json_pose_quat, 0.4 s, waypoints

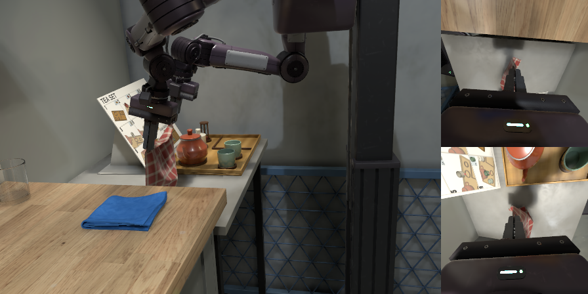R 455 -103 210, 29 -3 -96, -95 10 -29, 2. L 465 122 196, 25 -3 -97, 96 -10 26, 2. Base. Camera 111 1169 515, 15 -94 -30, -99 -14 -7
{"right": {"position": [0.455, -0.103, 0.210], "rotation": [0.097, -0.663, 0.734, -0.109], "gripper": 0.002}, "left": {"position": [0.465, 0.122, 0.196], "rotation": [0.097, 0.737, 0.664, 0.086], "gripper": 0.002}, "base": [0.000, 0.000, 0.000]}

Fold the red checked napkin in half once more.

{"right": {"position": [0.498, -0.108, 0.262], "rotation": [0.139, -0.656, 0.726, -0.156], "gripper": 0.001}, "left": {"position": [0.516, 0.118, 0.257], "rotation": [0.150, 0.728, 0.656, 0.133], "gripper": 0.003}}
